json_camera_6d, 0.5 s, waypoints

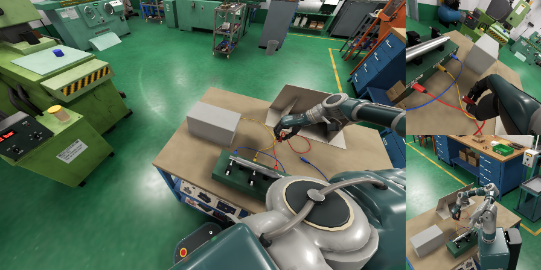R 369 10 636, -4 69 72, -92 -31 25, 9, tips 15 34 124, 24 59 125, 6 58 125, -10 43 56, -22 42 51. Base. Head -30 52. Camera 617, 0 -61 -79
{"arm": {"position": [0.369, 0.010, 0.636], "rotation": [-0.397, 0.648, -0.650, -0.917, -0.313, 0.247], "gripper": 0.009, "thumb": [0.015, 0.034, 0.124], "index": [0.024, 0.059, 0.125], "middle": [0.006, 0.058, 0.125], "ring": [-0.010, 0.043, 0.056], "little": [-0.022, 0.042, 0.051]}, "base": [0.000, 0.000, 0.000], "head": [-0.522, 0.908]}

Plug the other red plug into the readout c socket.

{"arm": {"position": [0.369, 0.010, 0.636], "rotation": [-0.396, 0.647, -0.652, -0.917, -0.312, 0.247], "gripper": 0.000, "thumb": [0.016, 0.048, 0.120], "index": [0.023, 0.053, 0.123], "middle": [0.006, 0.050, 0.122], "ring": [-0.010, 0.043, 0.056], "little": [-0.021, 0.041, 0.052]}, "base": [0.087, 0.061, -0.002], "head": [-0.520, 0.908]}
